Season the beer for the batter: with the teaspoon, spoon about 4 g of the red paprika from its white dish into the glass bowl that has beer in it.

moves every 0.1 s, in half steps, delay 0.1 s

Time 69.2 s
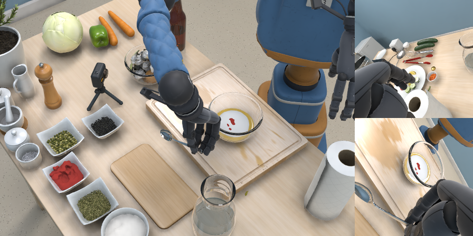C551 R512720403491591459566536566000t517538623i524551625m506552624r487547621e493661478 L588671409500600500511500599096t517513622i529394623m506393625r482393621e658663439

R445568460489518527500
R450570463489516527500
R457568468490514525500
R473564479493512522500
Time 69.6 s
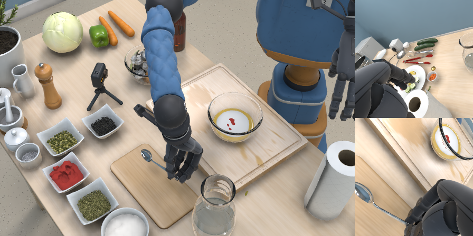C551 R500735394470584455565553555000t517538623i524551625m506552624r487547621e498665473 L588671409500600500511500599096t517513622i529394623m506393625r482393621e658663439

R488558489494510515500t503517494i499488495
R498544499496506509500
R502532504497502505500
R505518503
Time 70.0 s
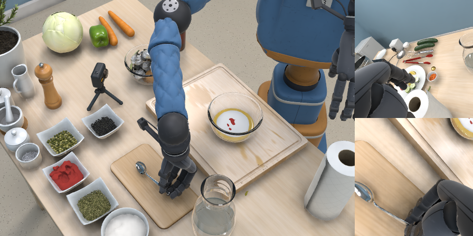C551 R497745393461580455564559550000t517539623i524552625m506552624r487547621e502670471 L588671409500600500511500599096t517513622i529394623m506393625r482393621e658663439

R503508502499500502500
R503500502
hold
hold
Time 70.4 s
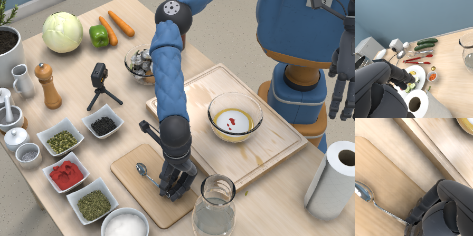C551 R497747393460580454563560549000t517539623i524551625m506552625r487547621e502671471 L588671409500600500511500599096t517513622i529394623m506393625r482393621e658663439

hold
hold
hold
hold
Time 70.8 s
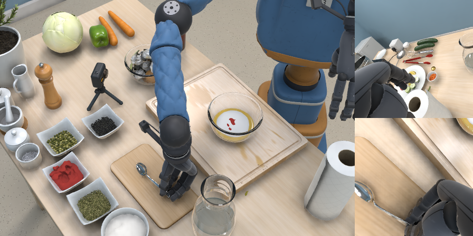C551 R497747393460580454563560549000t517539623i524551625m506552625r487547621e502671471 L588671409500600500511500599096t517513622i529394623m506393625r482393621e658663439

hold
R503494502t502509497i500494497m500497498
Rt501500500i500499500m500499500
R502494504t500499500i500501500m500501500r500501500
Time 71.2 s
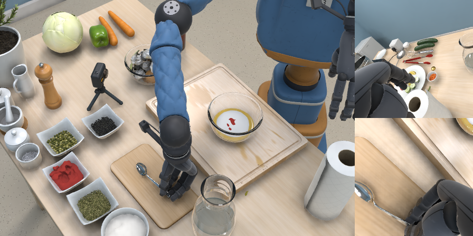C551 R497747393460580454563560549000t517538624i524552625m506553625r487547621e502671471 L588671409500600500511500599096t517513622i529394623m506393625r482393621e658663439

R502494504t500499500i500501500m500502500r500502500
R503492502t500498500i500502500m500502500r500503500
Rt500498500i500503500m500503500r500504500
R504492505t500492500i501511500m500509500r499511500
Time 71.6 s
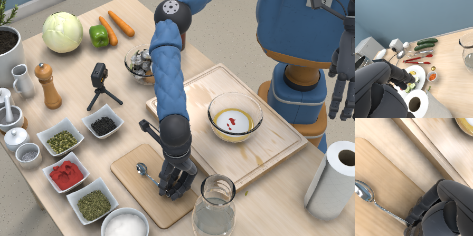C551 R497746393460580454563560549003t517535624i524555625m506555625r487550621e502670471 L588671409500600500511500599096t517513622i529394623m506393625r482393621e658663439

R507490507t500488500i501514500m500513500r499514500
R509482511t500491500
R511476515t500496500r499509500
R514464519
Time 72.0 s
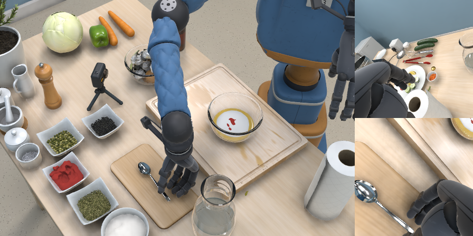C551 R499743394460580454563560549026t517525624i525568625m506568625r486565621e499669474 L588671409500600500511500599096t517513622i529394623m506393625r482393621e658663439

R517450524
R516432530
R515420535
R512416535
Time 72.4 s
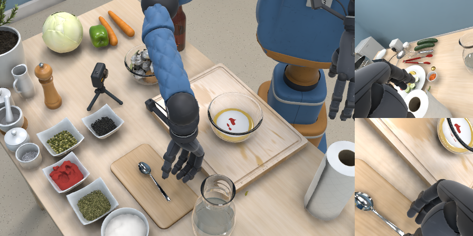C551 R502730400460579454563560549027t517525624i525568625m506568625r486568621e492663479 L588671409500600500511500599096t517513622i529394623m506393625r482393621e658663439

R510422531
R509440523
R507460515
R504480508
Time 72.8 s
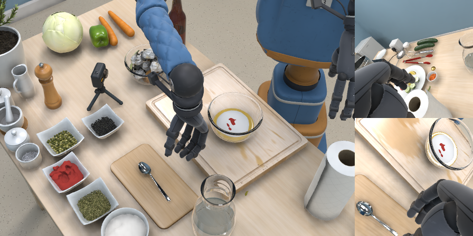C551 R503717405460580454563560549027t517525624i525569625m506568625r486568621e488658484 L588671409500600500511500599096t517513622i529394623m506393625r482393621e658663439

hold
hold
hold
hold
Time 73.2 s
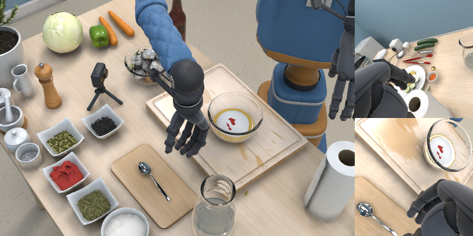C551 R503717405460580454563560549027t517525624i525569625m506568625r486568621e488658484 L588671409500600500511500599096t517513622i529394623m506393625r482393621e658663439

hold
hold
hold
hold
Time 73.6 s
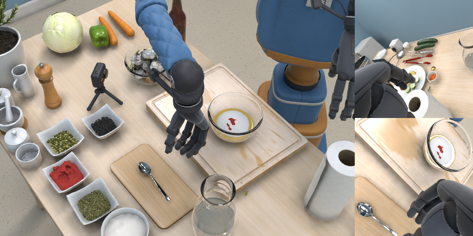C551 R503717405460580454563560549027t517525624i525569625m506568625r486568621e488658484 L588671409500600500511500599096t517513622i529394623m506393625r482393621e658663439

hold
hold
hold
hold
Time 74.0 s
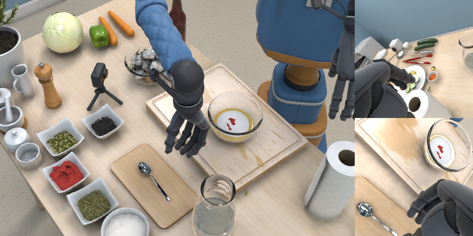C551 R503717405460580454563560549027t517525624i525569625m506568625r486568621e488658484 L588671409500600500511500599096t517513622i529394623m506393625r482393621e658663439

hold
hold
hold
hold
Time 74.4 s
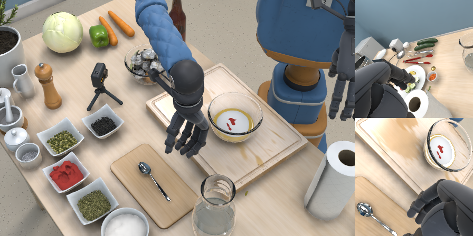C551 R503717405460580454563560549027t517525624i525569625m506568625r486568621e488658484 L588671409500600500511500599096t517513622i529394623m506393625r482393621e658663439

done
